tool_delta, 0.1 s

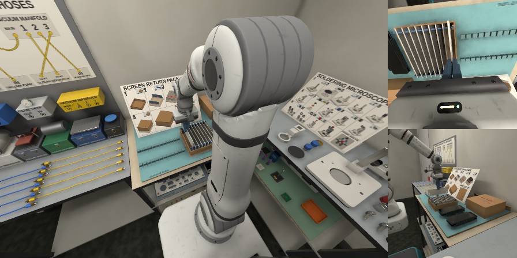R -38 483 460, 0 100 0, -92 0 -39, 2. Base. Head -23 46. Camera 612, 0 72 69, 100 0 0

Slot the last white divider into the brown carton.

R500500509500500500498
